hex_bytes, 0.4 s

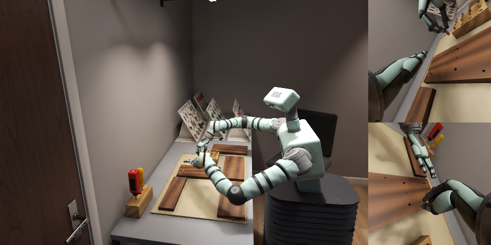R 85 721 1545, -6 100 -3, -90 -7 -44, 0, tips 13 33 104, 20 46 105, 6 45 104. L 23 764 1409, -16 96 24, 48 28 -83, 24, tips 46 -88 62, 22 -120 81, 3 -129 86. Base. Camera 821, -1 31 95, 100 4 0

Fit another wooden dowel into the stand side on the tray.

8878739EB7E581F6BFFF580080080080080080080080080080A8097F8800800800B1F800800800800800800800800800800800800
